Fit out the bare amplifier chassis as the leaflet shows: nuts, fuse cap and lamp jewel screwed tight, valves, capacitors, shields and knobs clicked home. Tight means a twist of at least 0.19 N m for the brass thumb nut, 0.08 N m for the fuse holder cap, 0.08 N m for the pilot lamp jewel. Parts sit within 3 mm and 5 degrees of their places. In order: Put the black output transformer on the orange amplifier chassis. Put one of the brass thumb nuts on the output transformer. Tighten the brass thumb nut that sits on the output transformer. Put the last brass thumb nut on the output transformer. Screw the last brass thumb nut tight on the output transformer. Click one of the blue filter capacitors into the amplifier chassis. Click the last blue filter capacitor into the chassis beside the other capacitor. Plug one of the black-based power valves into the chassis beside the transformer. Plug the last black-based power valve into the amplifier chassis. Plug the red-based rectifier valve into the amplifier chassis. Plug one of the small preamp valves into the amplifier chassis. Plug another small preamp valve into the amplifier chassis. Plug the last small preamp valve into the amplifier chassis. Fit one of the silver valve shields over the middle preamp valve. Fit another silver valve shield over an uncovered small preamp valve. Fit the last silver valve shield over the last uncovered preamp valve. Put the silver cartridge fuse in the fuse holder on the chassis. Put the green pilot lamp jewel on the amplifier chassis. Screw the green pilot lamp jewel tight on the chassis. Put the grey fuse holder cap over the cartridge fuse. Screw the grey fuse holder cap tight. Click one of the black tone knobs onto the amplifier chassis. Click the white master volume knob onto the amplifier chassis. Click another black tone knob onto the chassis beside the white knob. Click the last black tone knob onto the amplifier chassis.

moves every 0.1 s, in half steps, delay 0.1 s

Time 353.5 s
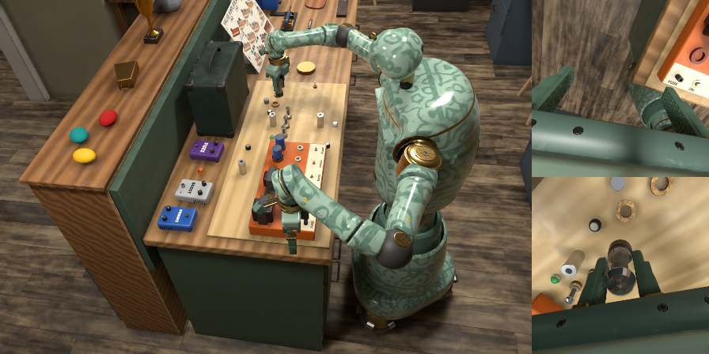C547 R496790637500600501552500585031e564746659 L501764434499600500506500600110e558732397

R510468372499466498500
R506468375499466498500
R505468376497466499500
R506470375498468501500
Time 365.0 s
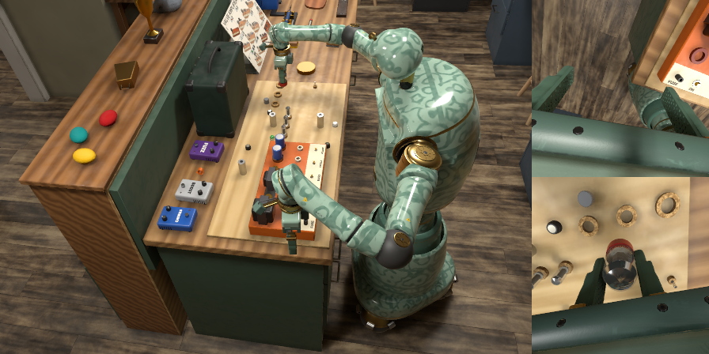C547 R501793657499600501518499598035e572749662 L501764434499600500506500600110e558732397

R520488377499484498500
R522490377499484498500
R521490375499484498500
R521492375497484499500
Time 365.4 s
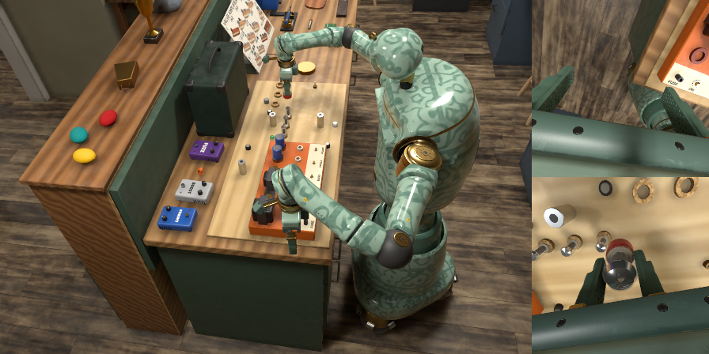C547 R505791632499600502507499600035e569749661 L501764434499600500506500600110e558732397

R522492377497484499500
R521492381497486499500
R519490392499488498500
R513492413500490500500
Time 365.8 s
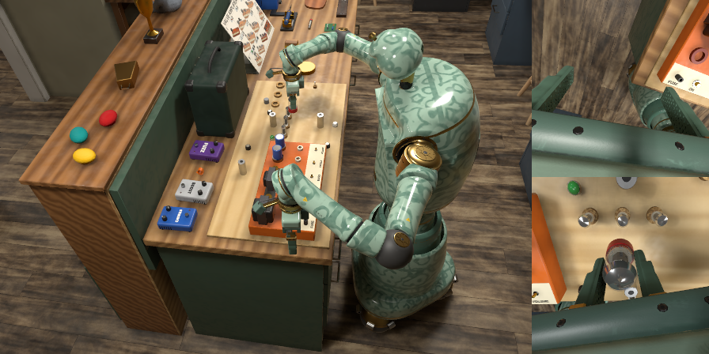C547 R509789606500600501496499600035e559749656 L501764434499600500506500600110e558732397

R509494440500492500500
R506496468
hold
hold
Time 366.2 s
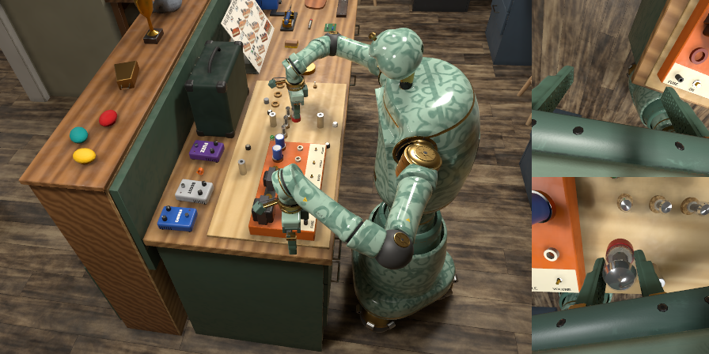C547 R511788593500600501490499599035e551748650 L501764434499600500506500600110e558732397

hold
B500502499
B501510497
B501521493
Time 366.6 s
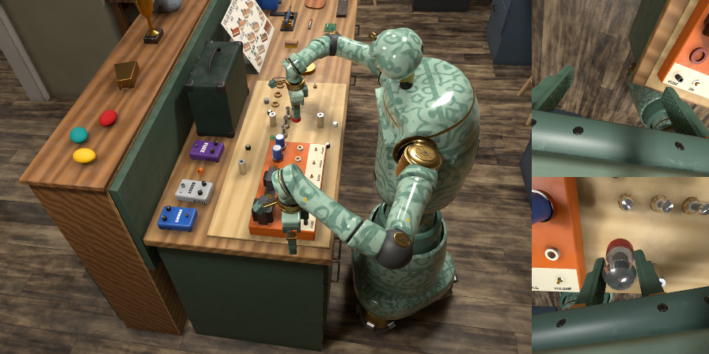C547 R511788593500600501490499600035e551748650 L501764434499600500506500600110e558732396

R500498494500500500500 B502533490
B503542488
B504549485
B504555483
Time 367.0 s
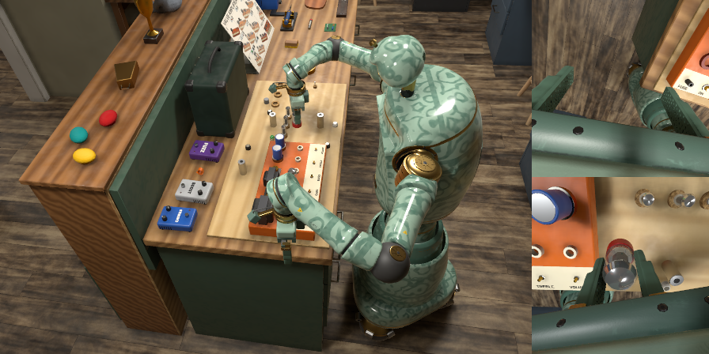C547 R511788583500600501493499600035e552749639 L497764424499600500509500600110e552732385

B504557483
R502498499 B504558483
B505557483
B504552484
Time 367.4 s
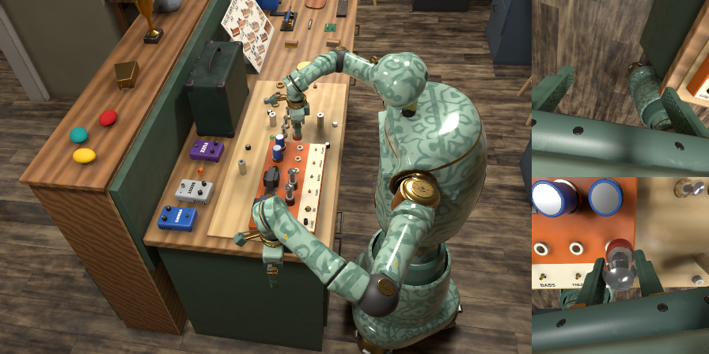C547 R511788564500600501498499600035e554749619 L488764407499600500514500599110e542732365

B503545487
B502536490
B502527492
B501514496
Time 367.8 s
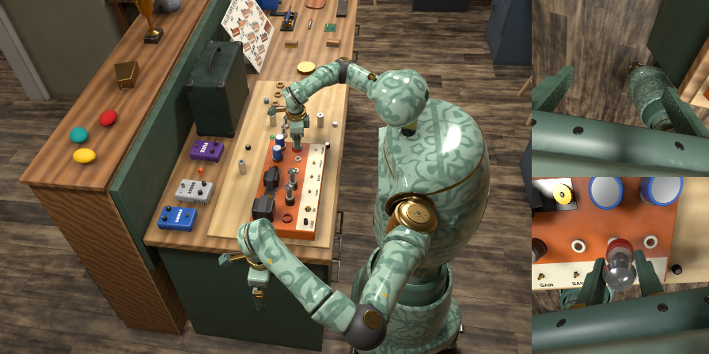C547 R509788549500600501502499600035e555748602 L480764393499600500518500598110e533732349

hold
hold
hold
hold
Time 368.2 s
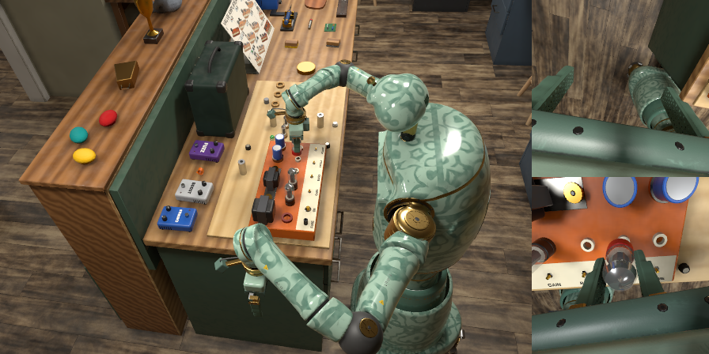C547 R509788547500600501503499600035e555748599 L479764391499600500519500598110e531732346

R499468480500498500500
R497438461500494500500
R491418440500490500500
R487416422500488500500
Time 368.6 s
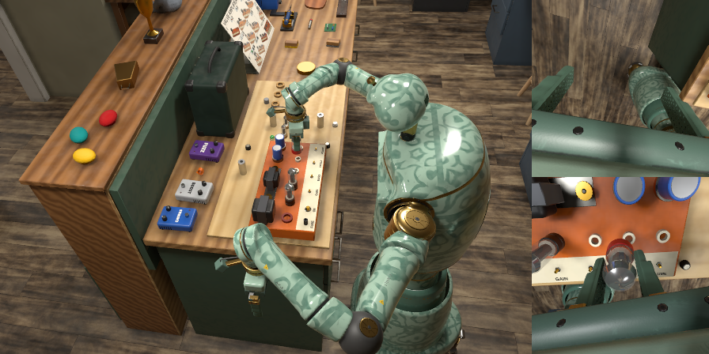C547 R509782543500600501501499600035e552744597 L479764391499600500519500598110e531732346

R481440400500486500500
R477470382500482500500
R475490370499480498500
R475496365498480501500e422500393
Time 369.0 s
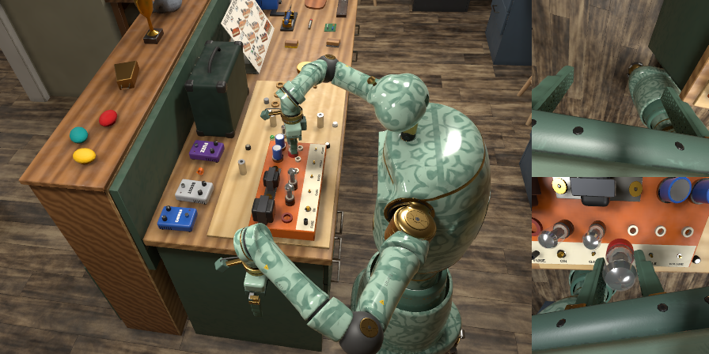C547 R505769523500600501490499599035e536733584 L479764390499600500519500598110e531732346

R477500365498480501500
R475506365498480501500
R478524377498482501500
R484548399497484504500
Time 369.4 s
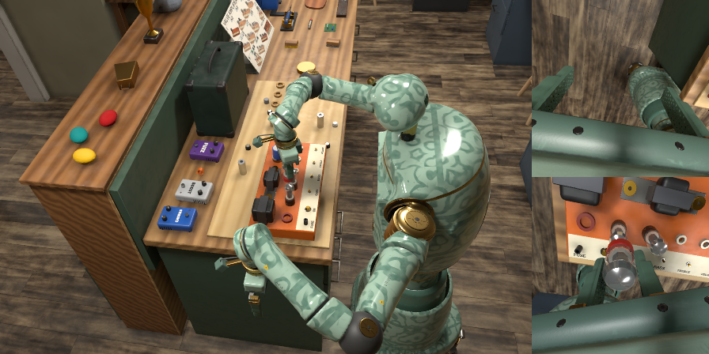C547 R499769495501600502475499597035e521732560 L479764390499600500519500598110e531732346

R491574440
R495590476496496502500e499588480
R498584496e506586495
R499564503e507562501
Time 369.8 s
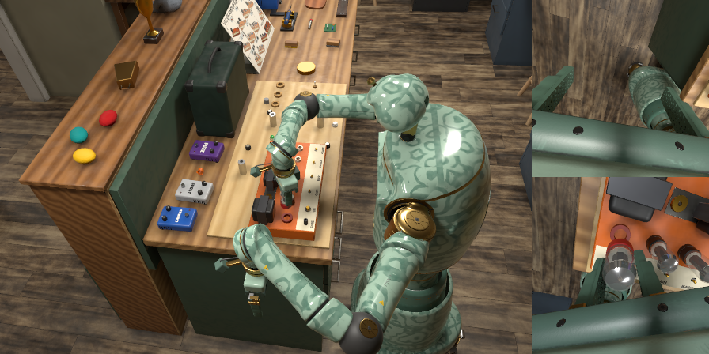C547 R497783480500600501468499595035e518744547 L479764390499600500519500598110e531732346

R501538502
R500520500
hold
R501502502
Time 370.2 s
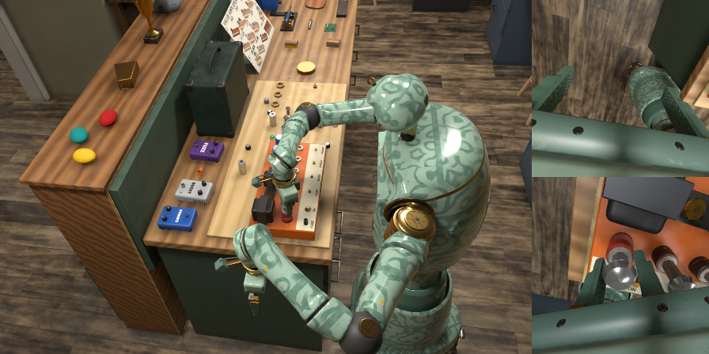C547 R496792480500600500468500595035e519753547 L479764390499600500519500598110e531732346

hold
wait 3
R500498500
R499498498
hold
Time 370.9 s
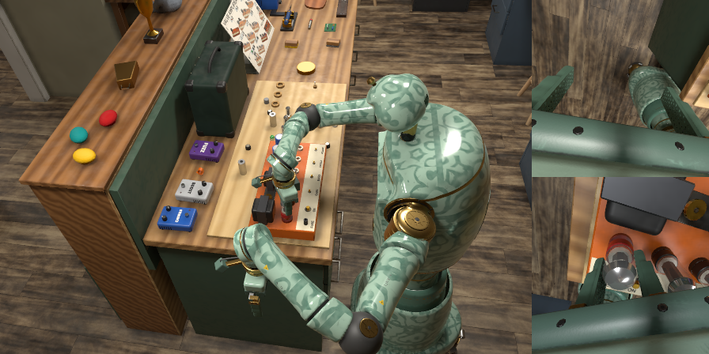C547 R496793481500600500468500595035e519753547 L479764390499600500519500598110e531732346

hold
hold
R501504502
R502510504
R502510504
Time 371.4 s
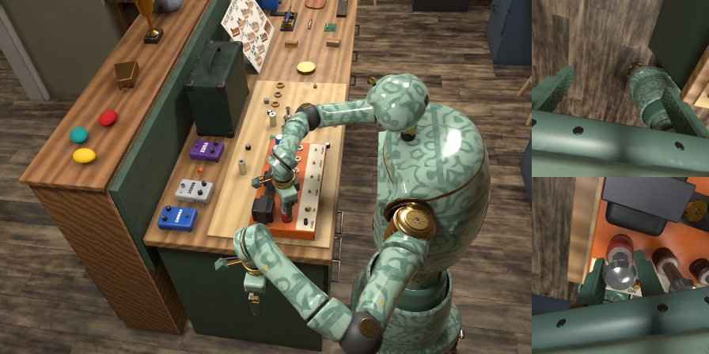C547 R496794481500600500468500595035e519754547 L479764390499600500519500598110e531732346

R503506501
R502506499
R500508500
R500510500
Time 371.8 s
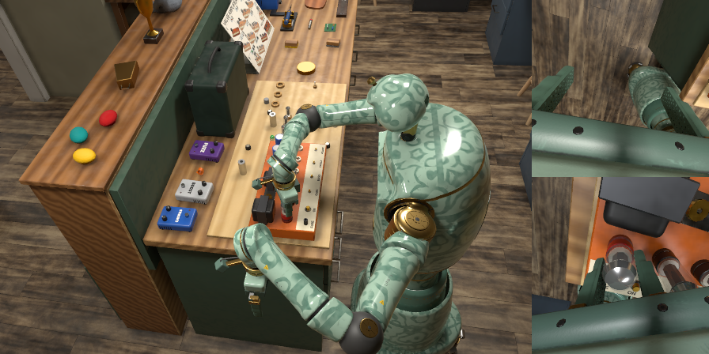C547 R496795481500600500468500595035e519755547 L479764390499600500519500598110e531732346

R500512500
R501514502
R501516502
R501520502
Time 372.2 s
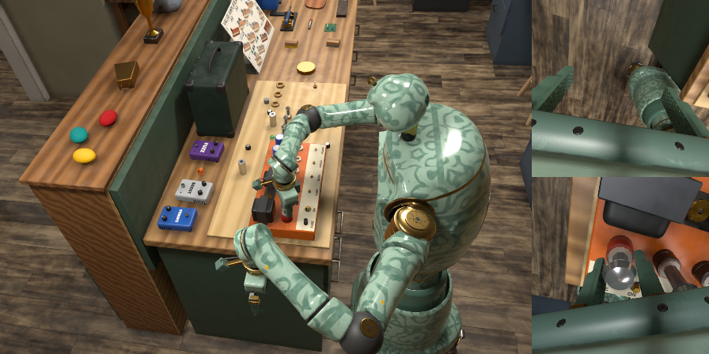C547 R496796481500600500468500595035e519756547 L479764390499600500519500598110e531732346

R500520500
R500516500
hold
R501510502
R501504502
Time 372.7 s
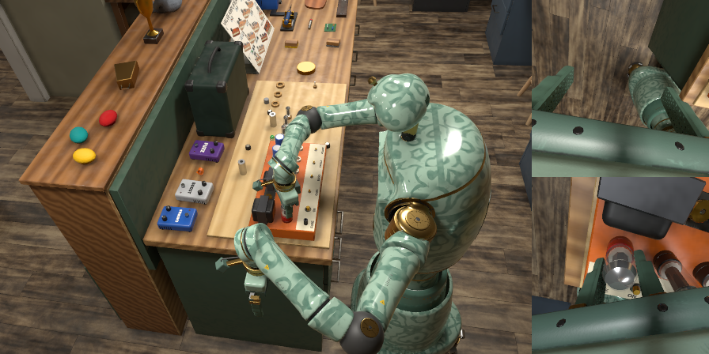C547 R496797481499600500468500595035e520757547 L479764390499600500519500598110e531732346

R501498502
R500494500
hold
hold
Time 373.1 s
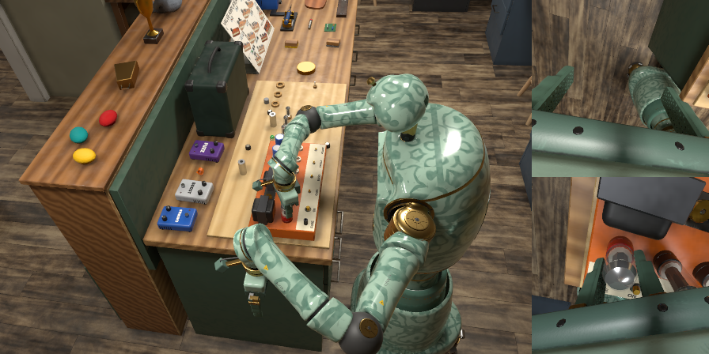C547 R496797481500600500468500595035e519756547 L479764390499600500519500598110e531732346

R501494502500500500517
hold
hold
hold
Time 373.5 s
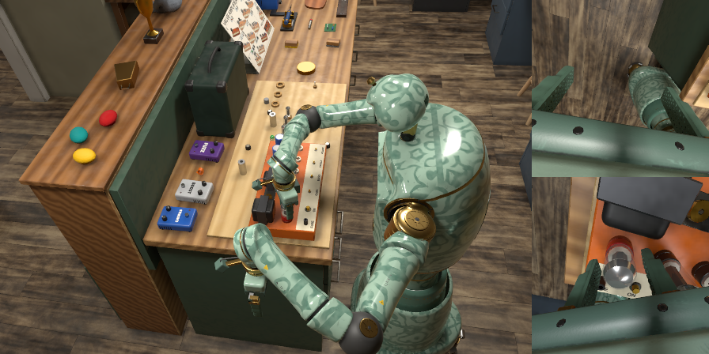C547 R496796481500600500468500595052e519756547 L479764390499600500519500598110e531732346

R500494500
R500466500
R502432499
R504406503
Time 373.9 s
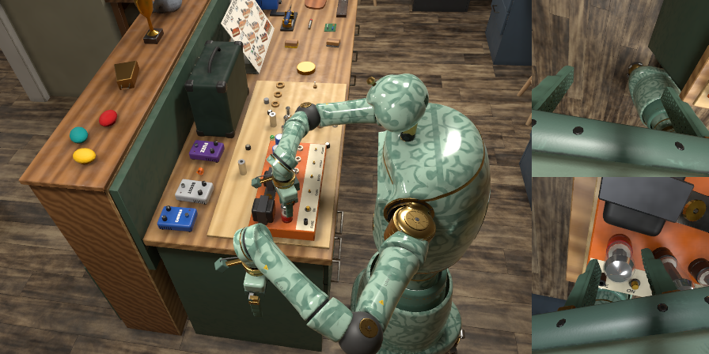C547 R496791481500600500468500595052e519753547 L479764390499600500519500598110e531732346

R504398513e496418511
R506412548e508434539
R504436587502500499488e521454572
R502474615
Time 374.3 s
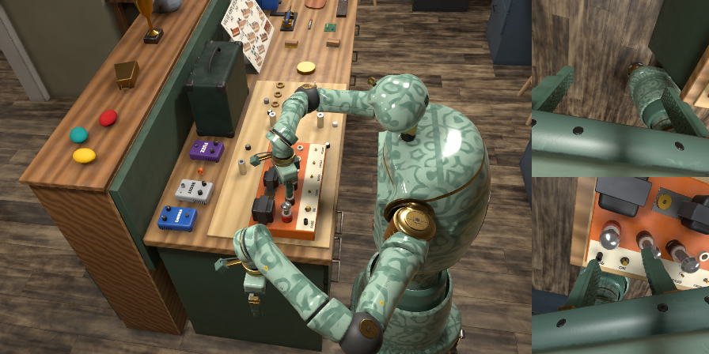C547 R497772487500600500468500595052e518737551 L479764390499600500519500598110e531732346

R502502628
R503520630
R499522631
R500526629e566522590
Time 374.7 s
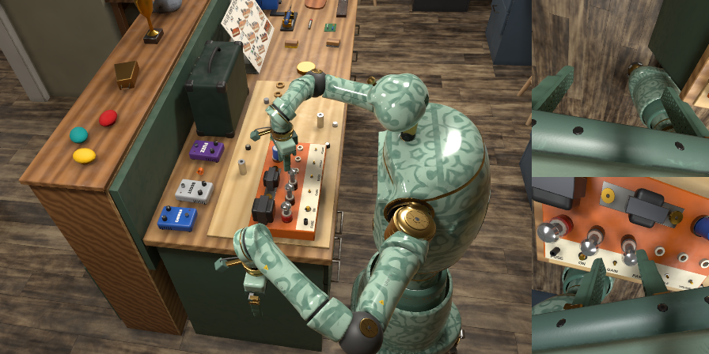C547 R497773514500600500468500595040e527737572 L479764390499600500519500598110e531732346

R502528628
R503530630
R504530632
R504528632
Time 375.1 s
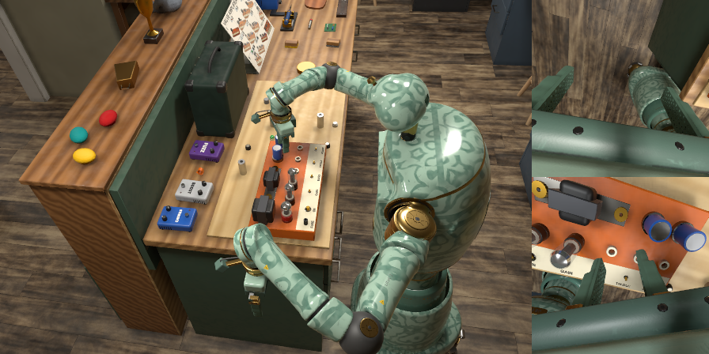C547 R497778540500600500468500595040e541743589 L479764390499600500519500598110e531732346

R501526631
R500524629
R500524629
R499526631
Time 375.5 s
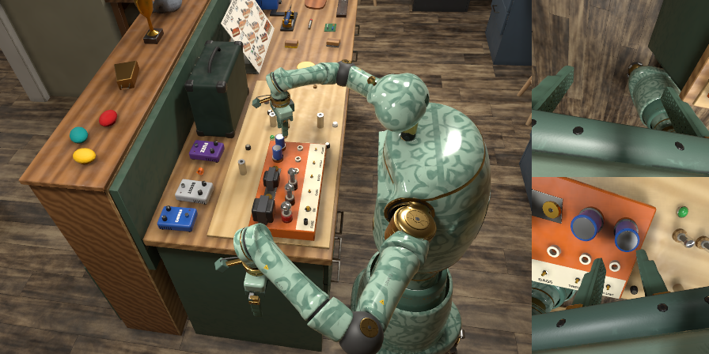C547 R497784568500600501468500595040e556749599 L479764390499600500519500598110e531732346

R500532624
R502548606e532536507
R502562583
R502562550
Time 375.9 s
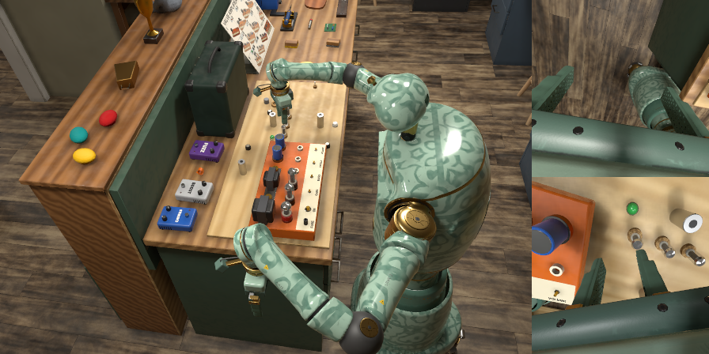C547 R497792592501600500468500595040e565754603 L479764390499600500519500598110e531732346

R501552524
R498534505
R498518501501500502500
hold
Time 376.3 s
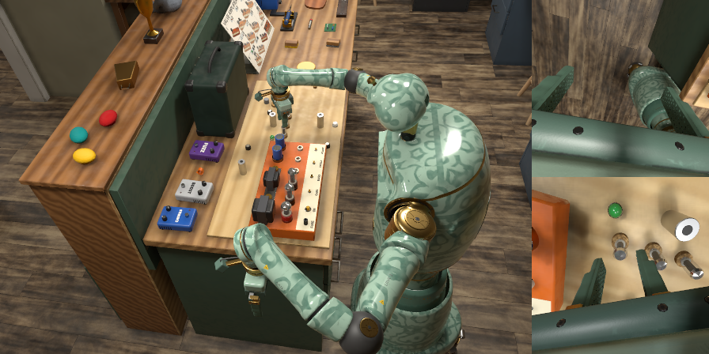C547 R497802598500600501468499595040e567760602 L479764390499600500519500598110e531732346

hold
hold
R502518499
R504538500
R504542500
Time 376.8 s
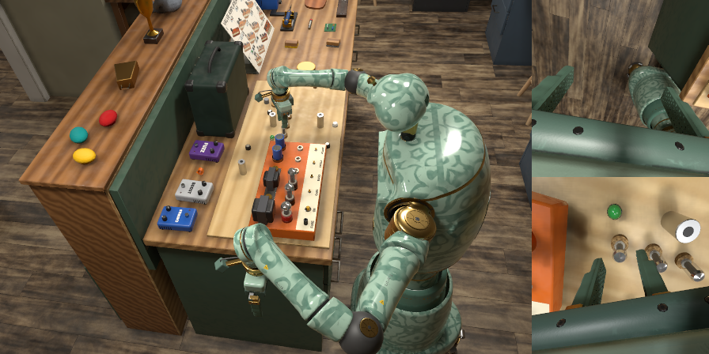C547 R497803598500600501468499595040e568761602 L479764390499600500519500598110e531732346

R503532501
R500520500
R500510500
hold
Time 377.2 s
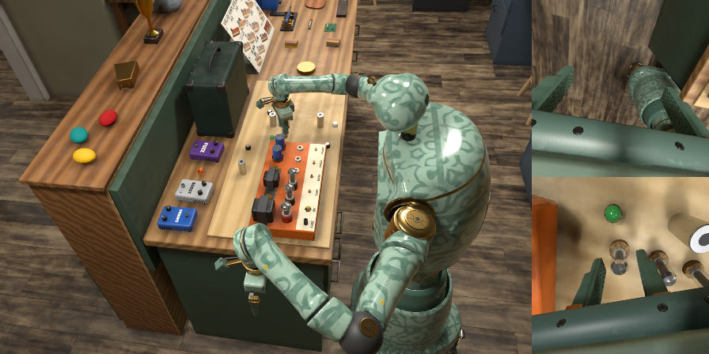C547 R498811598500600501468499595040e569765601 L479764390499600500519500598110e531732346

hold
R502500499498500501469
hold
hold
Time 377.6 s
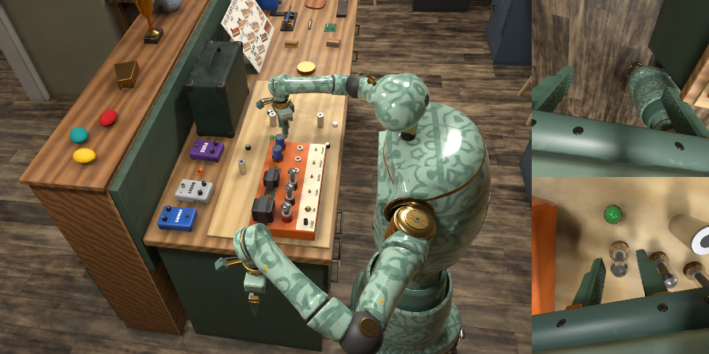C547 R498811598500600501468499595028e569765601 L479764390499600500519500598110e531732346

R500498500
hold
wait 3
R502468495
R504436485
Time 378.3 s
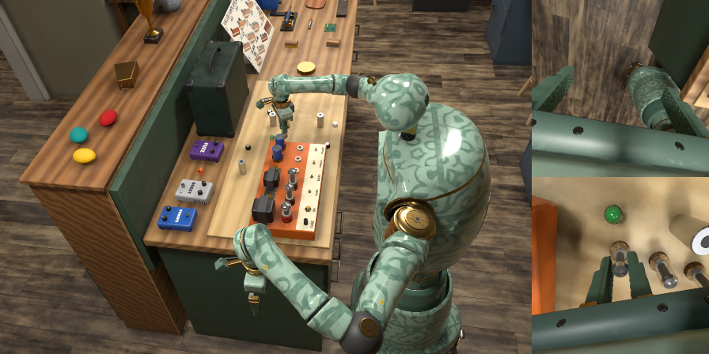C547 R498811598500600500468500595019e569765601 L479764390499600500519500598110e531732346

R508416470
R513410454
R519406438
R522410425
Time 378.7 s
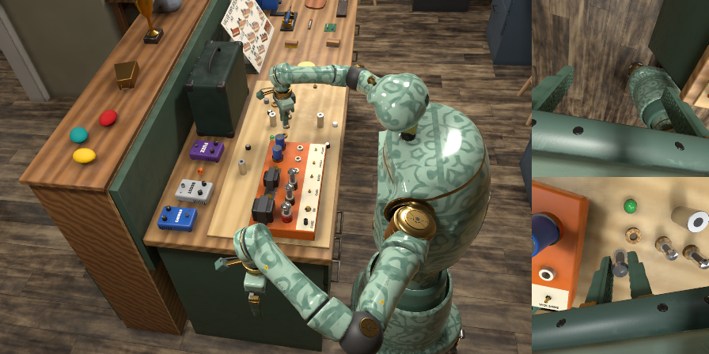C547 R499793590499600501468499595019e568757603 L479764390499600500519500598110e531732346

R525426408501500497500
R527448394
R527480385
R525508386
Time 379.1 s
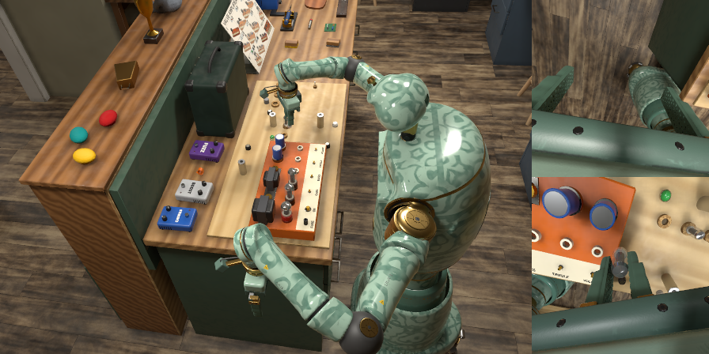C547 R504780570499600502468498595019e565747604 L479764390499600500519500598110e531732346

R524540397
R521560414
R515560444
R508546471
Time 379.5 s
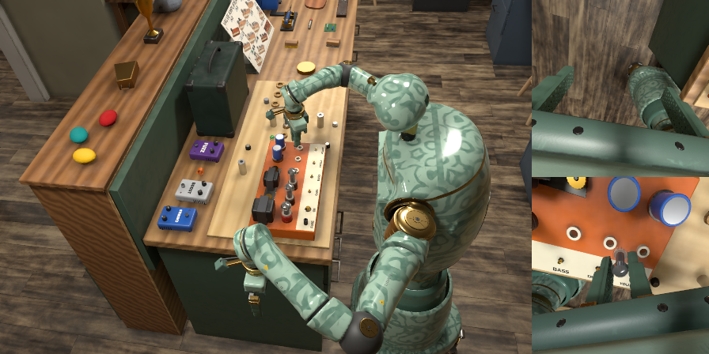C547 R509789551500600502468498595019e558750600 L479764390499600500519500598110e531732346

R505530487
R502516495
R502506499
hold
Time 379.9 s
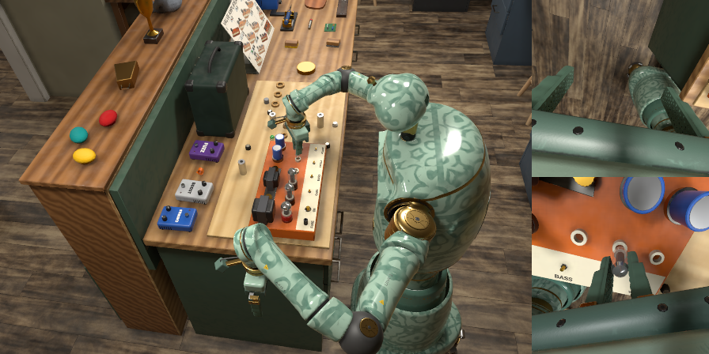C547 R509794548500600501468499595019e557755599 L479764390499600500519500598110e531732346

hold
hold
R500502500
R499506498
R499508498
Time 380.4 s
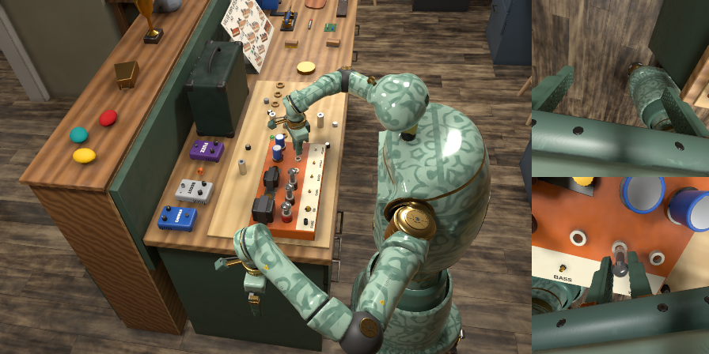C547 R509795548500600501468499595019e557755599 L479764390499600500519500598110e531732346

R500506500
R502506499
R500506500
R500510500
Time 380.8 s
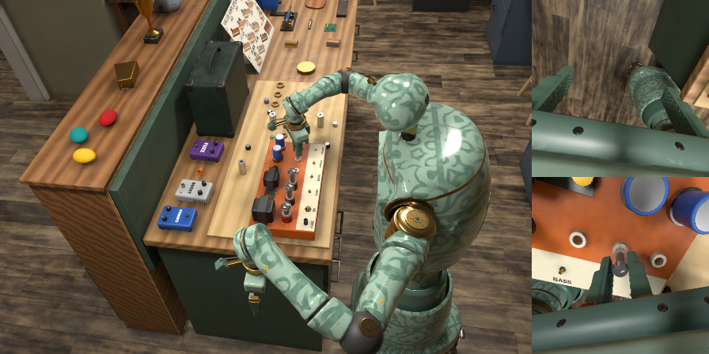C547 R509796548500600501468499595019e557756598 L479764390499600500519500598110e531732346

R501512502
R501516502
R501516502
R501514502
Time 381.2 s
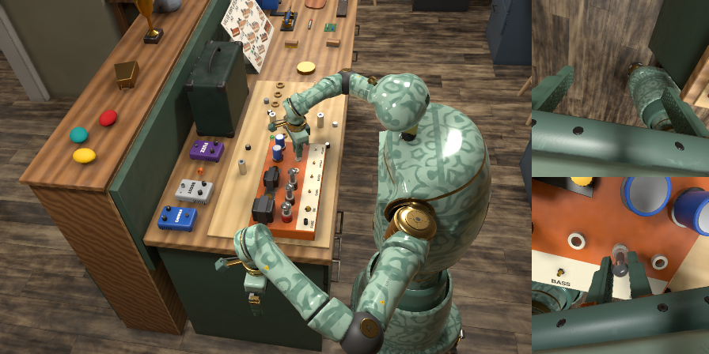C547 R509798548500600501468499595019e558757598 L479764390499600500519500598110e531732346

hold
R500506500
R500502500
R500500500
R500496500
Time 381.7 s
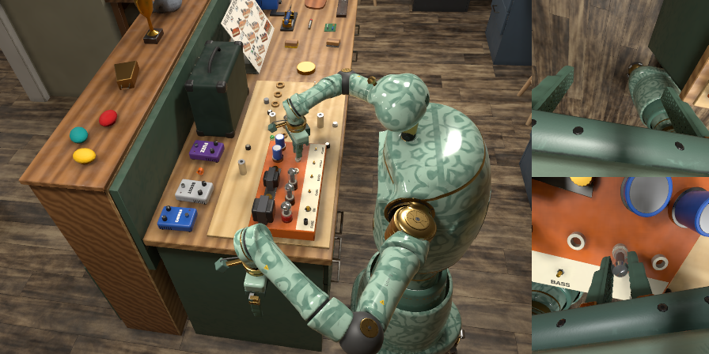C547 R509798548500600501468499595019e558758598 L479764390499600500519500598110e531732346

hold
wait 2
R500496500501500502517
hold
R500496500
